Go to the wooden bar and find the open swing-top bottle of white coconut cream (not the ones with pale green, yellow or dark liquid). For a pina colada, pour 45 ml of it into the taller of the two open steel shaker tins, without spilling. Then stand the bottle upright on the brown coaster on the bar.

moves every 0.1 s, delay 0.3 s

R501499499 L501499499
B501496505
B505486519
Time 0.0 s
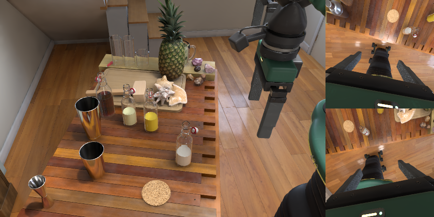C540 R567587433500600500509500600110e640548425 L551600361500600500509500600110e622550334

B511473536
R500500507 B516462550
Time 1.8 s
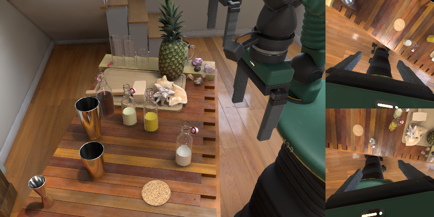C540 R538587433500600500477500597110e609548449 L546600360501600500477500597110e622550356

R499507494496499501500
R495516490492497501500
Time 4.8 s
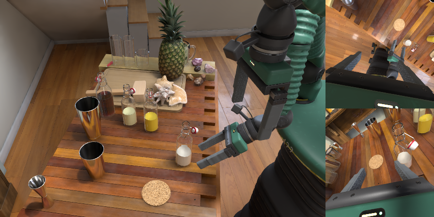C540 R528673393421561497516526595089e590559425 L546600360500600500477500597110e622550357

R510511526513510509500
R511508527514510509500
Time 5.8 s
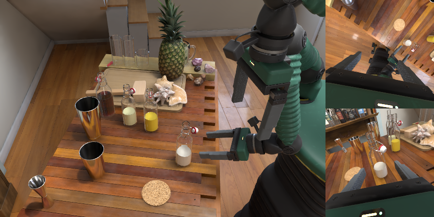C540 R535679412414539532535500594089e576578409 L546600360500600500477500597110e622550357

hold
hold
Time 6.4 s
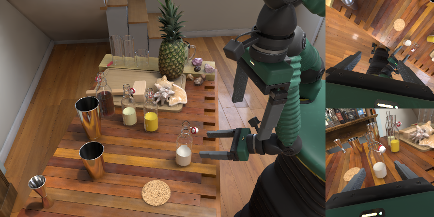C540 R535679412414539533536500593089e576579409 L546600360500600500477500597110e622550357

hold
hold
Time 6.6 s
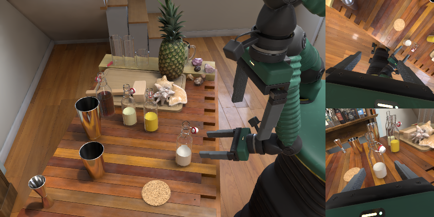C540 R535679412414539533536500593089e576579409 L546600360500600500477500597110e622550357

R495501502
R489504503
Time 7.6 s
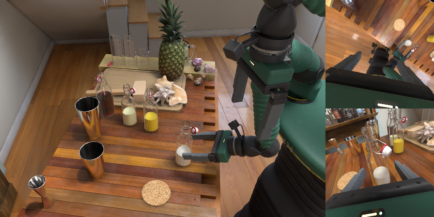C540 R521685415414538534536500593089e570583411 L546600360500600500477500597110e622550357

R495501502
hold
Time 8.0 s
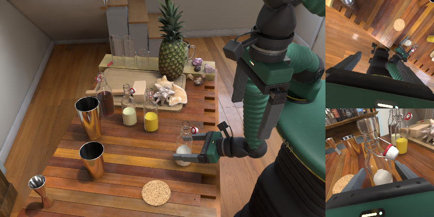C540 R513689417414538533536500593089e566586413 L546600360500600500477500597110e622550357

R501498500500500500460
R501499500500500500460
R501499501500500500460
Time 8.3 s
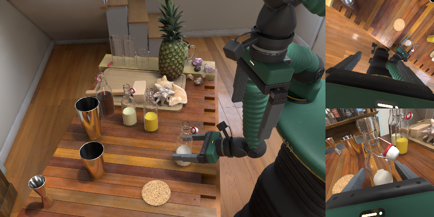C540 R513689417414539533536500593089e566586413 L546600360500600500477500597110e622550357

R501499500500500500460
R501499501500500500490
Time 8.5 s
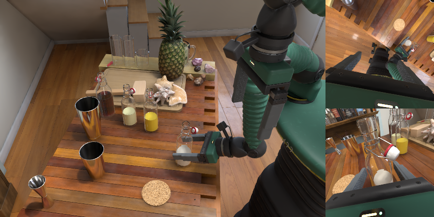C540 R513689417414539533536500593074e566586413 L546600360500600500477500597110e622550357

R501497501500500500490
R501489501500500500490
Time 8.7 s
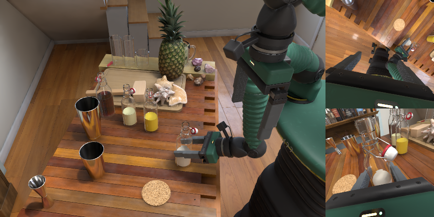C540 R513689417414539533536500593056e566586413 L546600360500600500477500597110e622550357

R501478501
R501473501
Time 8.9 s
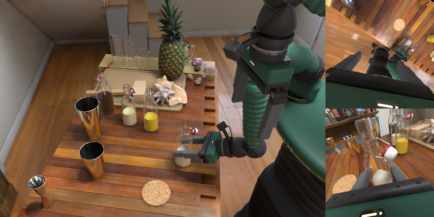C540 R513689417414539533536500593056e566586413 L546600360500600500477500597110e622550357

R501474500
R502483500
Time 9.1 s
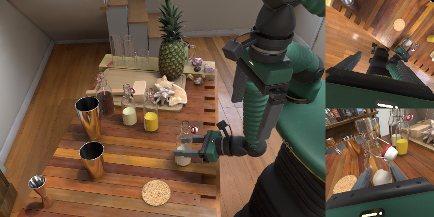C540 R512686417414539533536500593056e567585414 L546600360501600500477500597110e622550357

hold
hold
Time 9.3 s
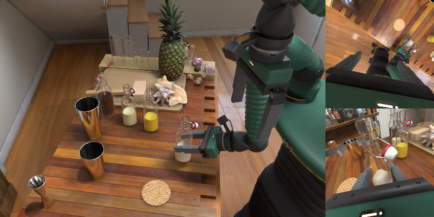C540 R512681417414539533536500593056e569580416 L546600360501600500477500597110e622550357

hold
hold
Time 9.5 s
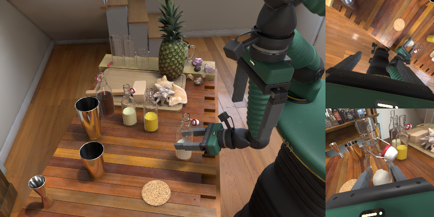C540 R513678417414539533536500593056e571577417 L546600360500600500477500597110e622550357

R497491501498500501500
R491485501495500502500
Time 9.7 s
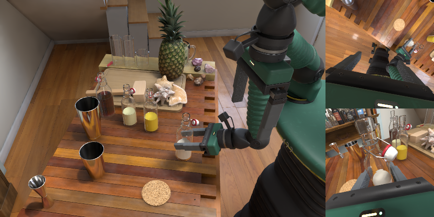C540 R512679417414539533536500593056e571577417 L546600360500600500477500597110e622550357

R482483501492500503500
R474484502489500505500
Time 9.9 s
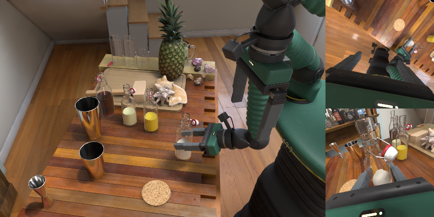C540 R512678417414539533536500593056e571577417 L546600360501600500477500597110e622550357

R465483503487500506500
R459482504485500506500
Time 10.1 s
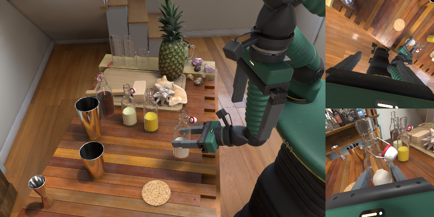C540 R509675417413539531536505593056e572575419 L546600360500600500477500597110e622550357

R455480504483500507500
R454479505482500507500e492498524
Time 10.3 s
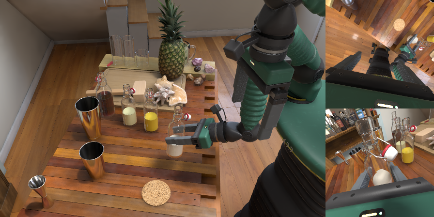C540 R503672418412538528536514592056e572573422 L546600360500600500477500597110e622550357

R452479504482500507500e490502523
R451480503482500507500
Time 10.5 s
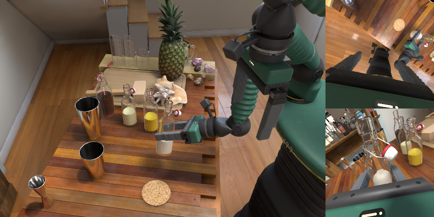C540 R493669418410537524535526590056e571572427 L546600360500600500477500597110e622550357

R450481502483500507500
R449482502483500507500
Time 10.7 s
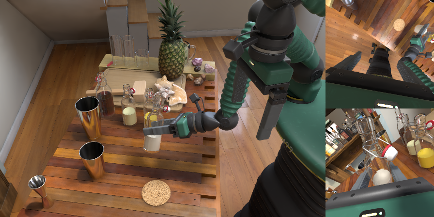C540 R483665419409536520534539586056e569571431 L546600360500600500477500597110e622550357

R449483502482500508500
R450485503482500508500
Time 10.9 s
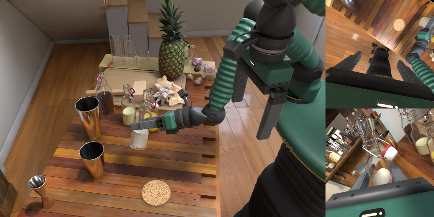C540 R472662420407534516532551580056e567572436 L546600360500600500477500597110e622550357

R450487503483500508500
R450487503483499508500
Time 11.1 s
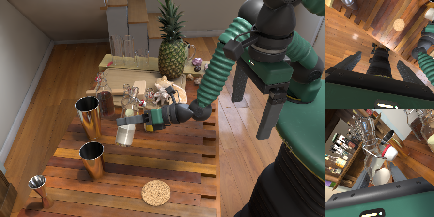C540 R461659420406531512530562572056e564574439 L546600360500600500477500597110e622550357

R450489501482499507500
R451491501482500507500
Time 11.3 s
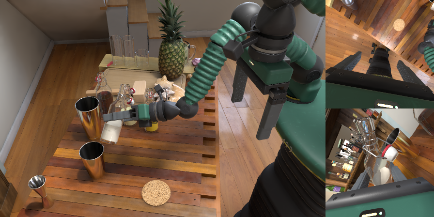C540 R450656421404527509526573564056e561578442 L546600360500600500477500597110e622550357

R453493500482500508500
R455494501483500508500
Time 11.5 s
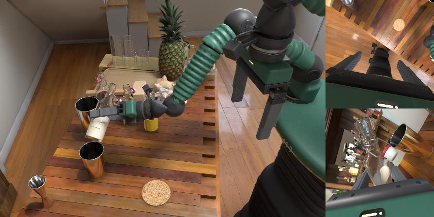C540 R439654422403522506522581554056e556583444 L546600360500600500477500597110e622550357

R461495501483500508500
R468496501484499507500
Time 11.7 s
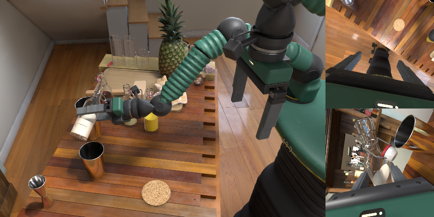C540 R428653422402519504519588543056e552590446 L546600360500600500477500597110e622550357

R479496501486499507500
R488496501489500506500
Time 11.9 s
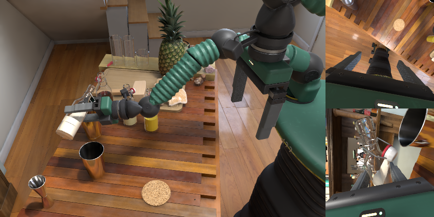C540 R418653422401514502514594532056e548600447 L546600360500600500477500597110e622550357

R496495500492500504500
R500495498494500503500
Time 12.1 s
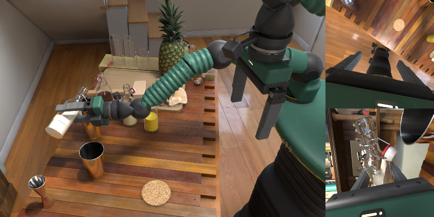C540 R411653422400509501509597521056e546609447 L545600360500600500477500597110e622550357

R502496499
hold
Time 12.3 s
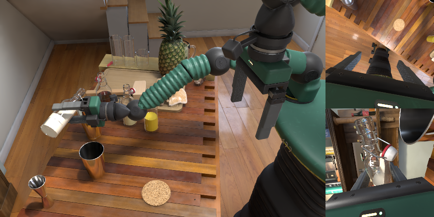C540 R408653423400506500506599514056e545615446 L546600360500600500477500597110e622550357

hold
hold
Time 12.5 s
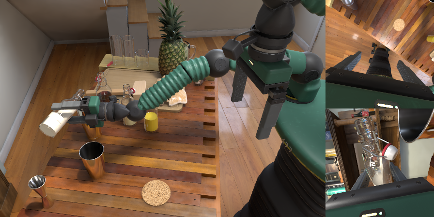C540 R408652422400504500504599510056e545617446 L546600360500600500477500597110e622550357

hold
R504496499
